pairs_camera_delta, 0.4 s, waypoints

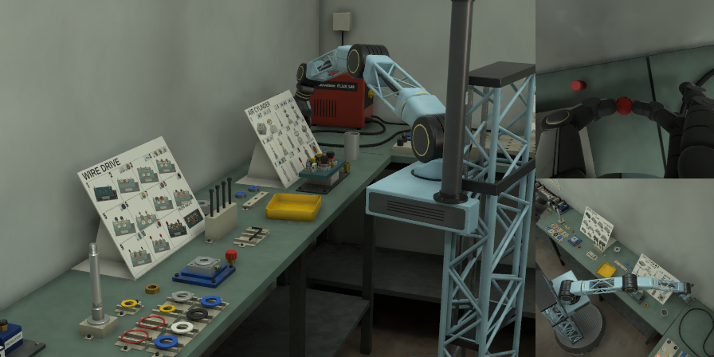R 83 -172 3227, -29 83 47, 57 -24 78, 21, tips 0 -24 158, 30 97 175, 0 20 160, -30 97 175. Base. Camera 809, -1 -96 -28

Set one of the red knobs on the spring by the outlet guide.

position x=+62 y=-48 z=-25 rotation rx=-0.2 ry=+0.0 rz=+0.0 grip=-15 thumb thumb_x=+0 thumb_y=+14 thumb_z=-7 index index_x=+0 index_y=-3 index_z=+1 middle middle_x=+0 middle_y=-21 middle_z=-11 ring ring_x=+0 ring_y=-1 ring_z=+1 | base forward=+0 left=+0 turn_left=+0.0
